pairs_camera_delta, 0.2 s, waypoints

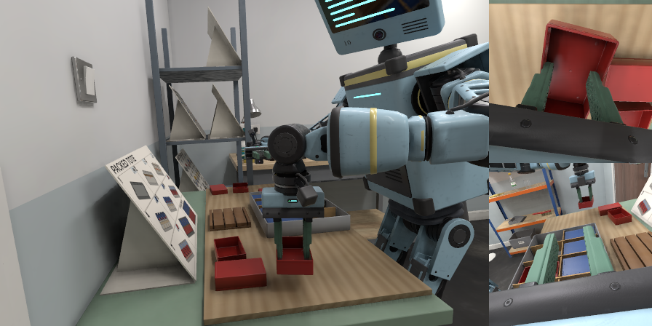R 70 -27 1084, 13 16 -98, -99 7 -12, 31. L 94 169 552, 4 99 16, -99 3 10, 40. Base. Camera 344, -5 -99 -16

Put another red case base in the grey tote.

R: position x=+0 y=+0 z=+0 | L: position x=+9 y=-17 z=+23 rotation rx=+0.3 ry=+5.5 rz=+0.9 grip=+5
